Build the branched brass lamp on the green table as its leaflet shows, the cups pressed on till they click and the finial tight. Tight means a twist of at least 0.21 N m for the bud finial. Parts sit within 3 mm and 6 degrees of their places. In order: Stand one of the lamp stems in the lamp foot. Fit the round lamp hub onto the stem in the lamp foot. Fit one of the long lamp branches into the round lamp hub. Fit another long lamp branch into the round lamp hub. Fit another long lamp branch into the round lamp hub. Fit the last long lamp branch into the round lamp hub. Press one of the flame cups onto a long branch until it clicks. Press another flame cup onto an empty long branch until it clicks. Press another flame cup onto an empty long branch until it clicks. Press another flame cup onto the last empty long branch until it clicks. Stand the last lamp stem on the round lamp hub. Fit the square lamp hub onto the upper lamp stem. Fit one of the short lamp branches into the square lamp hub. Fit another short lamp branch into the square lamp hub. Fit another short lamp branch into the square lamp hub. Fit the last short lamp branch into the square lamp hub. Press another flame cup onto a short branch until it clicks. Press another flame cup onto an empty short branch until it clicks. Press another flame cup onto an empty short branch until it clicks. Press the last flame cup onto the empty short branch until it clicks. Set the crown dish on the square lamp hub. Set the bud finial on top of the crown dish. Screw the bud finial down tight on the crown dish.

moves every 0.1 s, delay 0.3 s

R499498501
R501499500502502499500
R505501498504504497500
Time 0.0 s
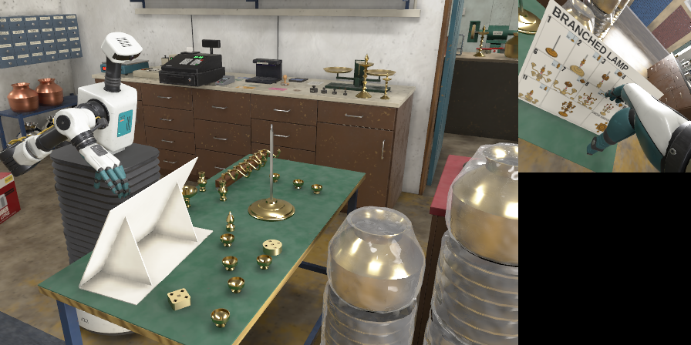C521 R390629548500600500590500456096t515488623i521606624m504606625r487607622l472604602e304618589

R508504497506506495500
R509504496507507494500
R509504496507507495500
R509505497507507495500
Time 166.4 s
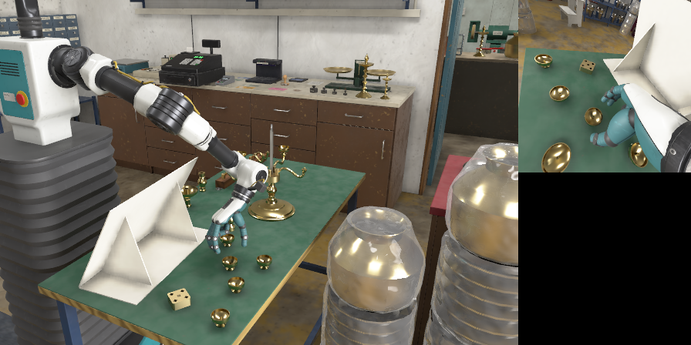C521 R477667528511596475408501462068t515505625i524588625m506588625r490540566l478539560e439565533

hold
R498496501
hold
hold
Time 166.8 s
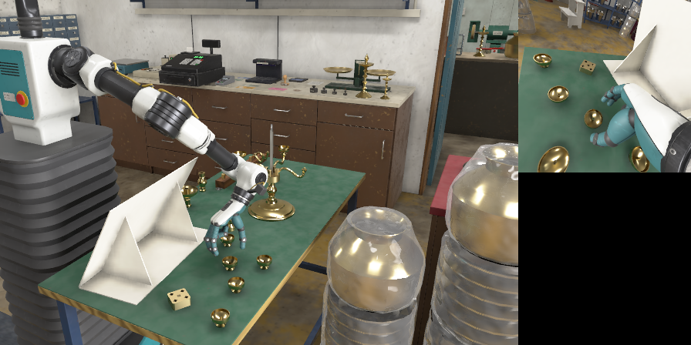C521 R476668528509597476408499461068t515505625i524588625m506588625r490540566l478539560e437568532

hold
hold
R498495500
R498494499
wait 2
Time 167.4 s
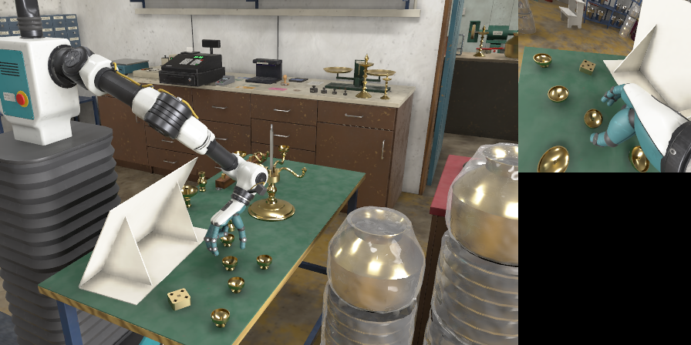C521 R476668528509597476408499461068t515505625i524588625m506588625r490540566l478539560e437568532

hold
R500506497
R501516494500500499500
R498519495
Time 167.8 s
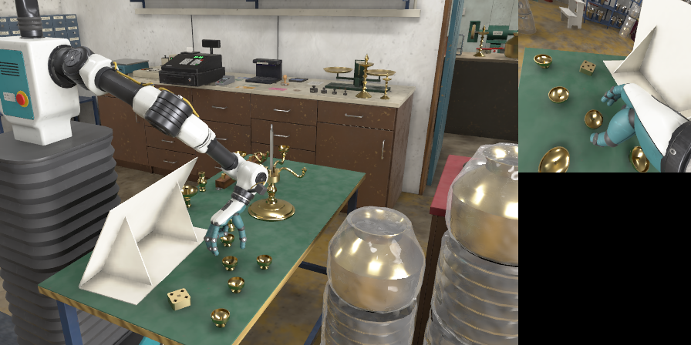C521 R476667528509597476408499461068t515505625i524588625m506588625r490540566l478539560e438567532

R498514497
R498507499
hold
hold
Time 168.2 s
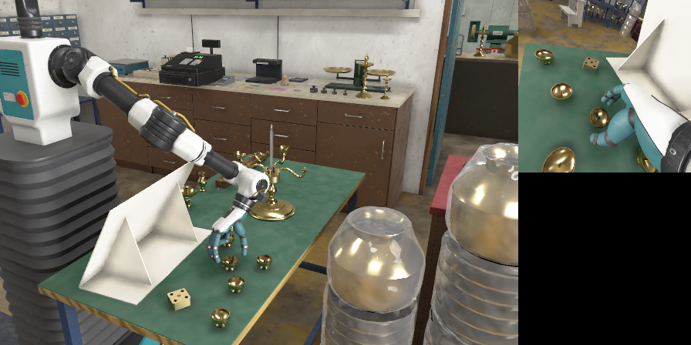C521 R477674525510597476408500462068t515505625i524588625m506588625r490540566l478539560e432582533

hold
Rt500504500i499495500m500495500
hold
Rt500504500i500495500m500495500
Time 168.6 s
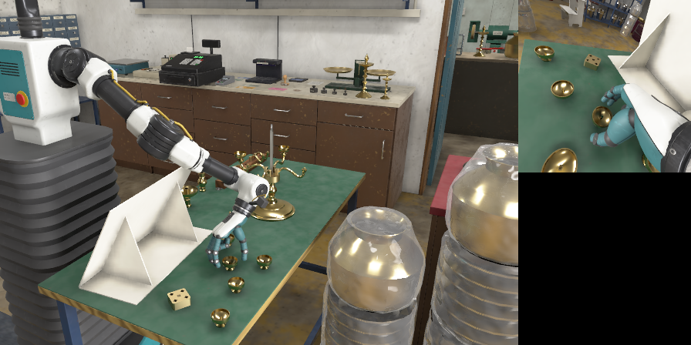C521 R477676525510597476408500461068t515505625i524588625m506588625r490540566l478539560e431583533

Rt500504500i500495500m500495500
Ri500495500m500495500
Rt500504500i500495500m500495500
Rt500504500i500495500m500495500
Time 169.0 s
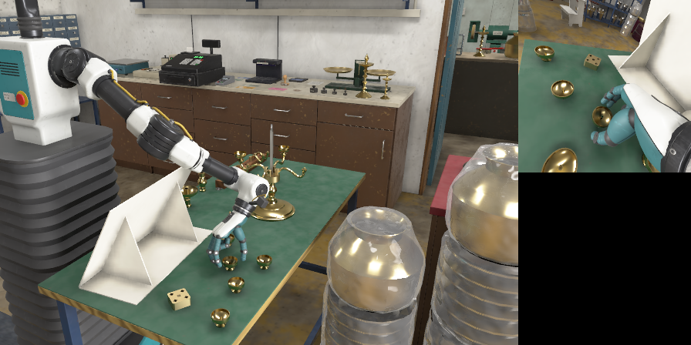C521 R477676525510597476408500461058t515509625i524582625m506583625r490540566l478539560e431583533

Rt500504500i500495500m500495500
Rt500504500i500495500m500495500
Rt500504500i500495500m500495500
Rt500505500i500495500m500495500
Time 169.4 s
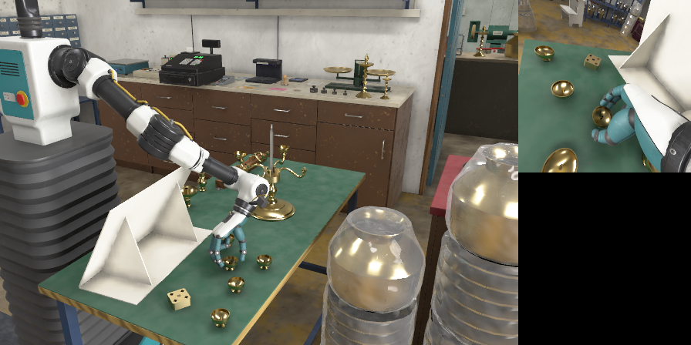C521 R477676525510597476408500461047t515514625i524576625m506576625r490540566l478539560e431583533

Rt500501500i500495500m500495500
Rt500504499i500498499m500499499
Rt500512498i499496499m500496498r500500498l501501498
Rt501521496i499493498m500493497r500500497
Rt501522496i499491498m500491497l501500497
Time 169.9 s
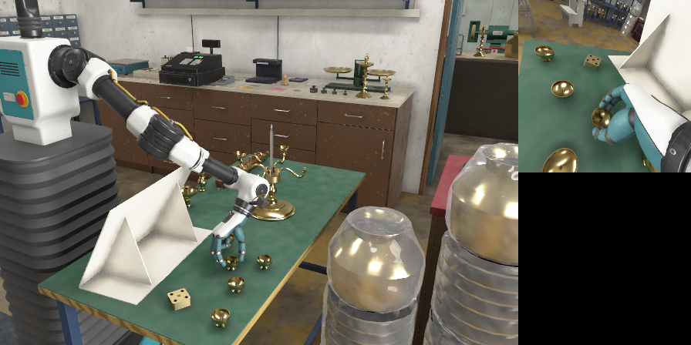C521 R477676525510596476408500461041t515515625i524570626m506571626r490540566l478539560e431583533

Ri499489498m500490497r500500497l501500497
Rm500489497r500500497
R497491501l500500498
R498482500r500500497l500500498
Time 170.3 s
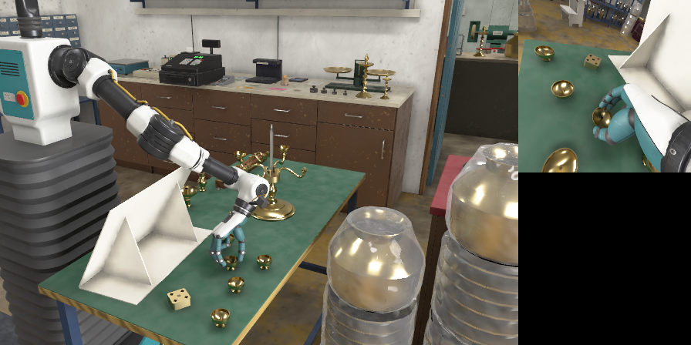C521 R477676525510597476408500461038t515519624i524571625m506572625r490540563l479539557e431583533

R498480500
R498487501r500501497l500501498
hold
hold
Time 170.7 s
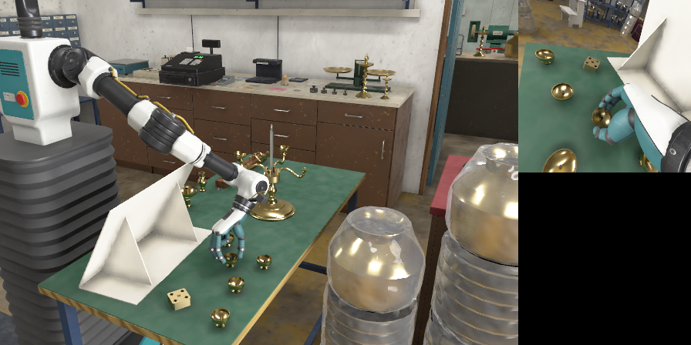C521 R477672525510596476408500461038t515518624i524570625m506571625r490540560l479539554e433578532

Rt502521495r500501498l500501498
R500496503500502497500
R505495508499507493500
R511494514499512489500r500502499l500501499
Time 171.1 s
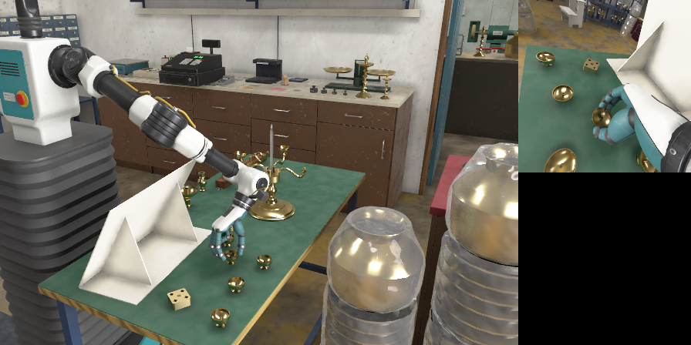C521 R477671525510596476408500461038t515518624i524570625m506571625r490541558l478540553e434574531

R515494519499518485500
R518493522498522483500
R518492523498524483500
R517492523500525484500
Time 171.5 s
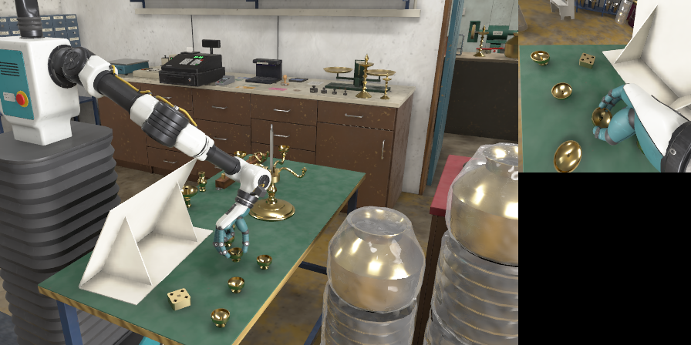C521 R481671529518595473404510474038t515518624i524570625m506571625r490542556l478542551e435574532

R517491523500525484500
R517490525501526485500
R518489526502527485500
R519487527503527486500
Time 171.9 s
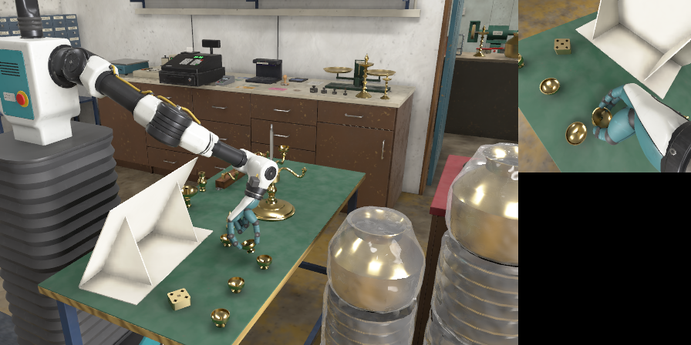C521 R492668539528587461407536513038t515518624i524570625m506571625r490543556l478542551e437575536

R518485528504527487500
R517484529505527488500
R517483529505527489500
R516482530506527490500
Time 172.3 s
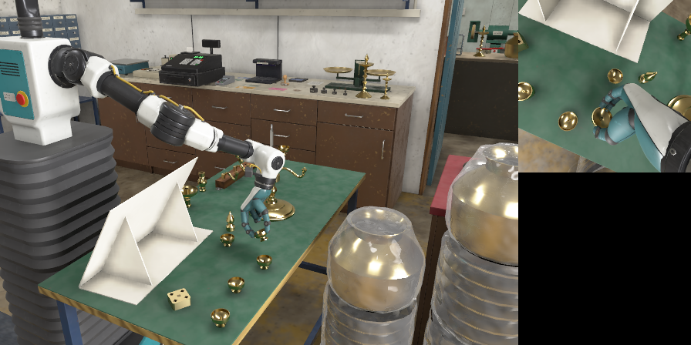C521 R499664549528584453425550544038t516518624i524570625m506571625r490543556l478542551e438575539

R515482530507527491500
R516480530508528492500
R517479529509528493500
R517478528510528494500
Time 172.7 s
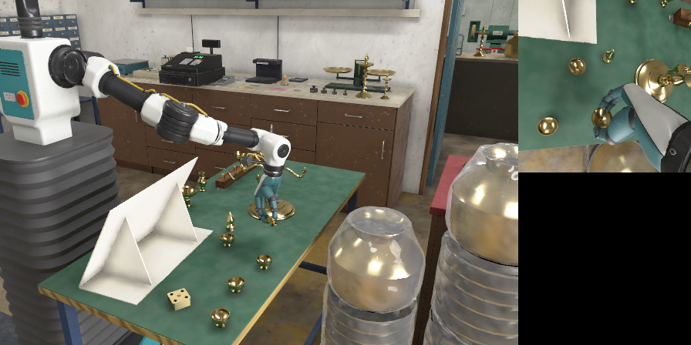C521 R508658561521584450457554572038t516518624i524570625m506571625r490543556l478542551e441575542

R517477527510528495500
R518476527511527496500
R517476526511527496500
R517476525512527497500
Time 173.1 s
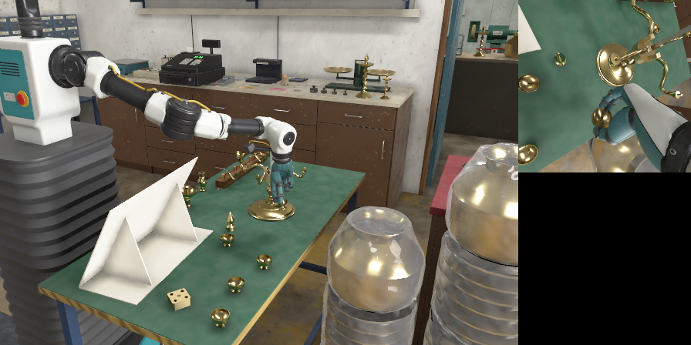C521 R516650574508589455497545589038t516518624i524570625m506571625r490543556l478542551e443574546

R518474524513527498500
R517474523514527499500
R516473522514526500500
R516473521515526501500
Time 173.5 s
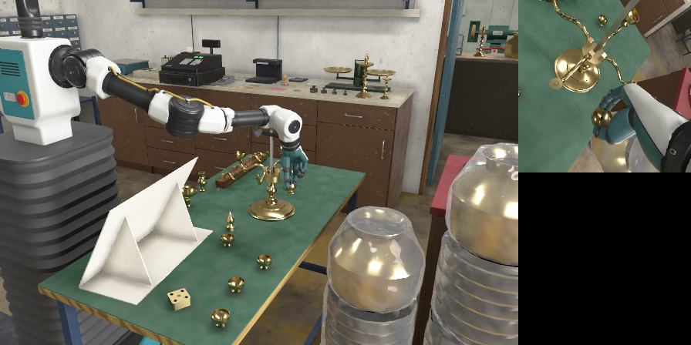C521 R526640586495596473539527588038t516518624i524570625m506571625r490543556l478542551e445574551

R516472520516525502500
R515473519515524502500
R513474517515522502500
R510479513513518502500
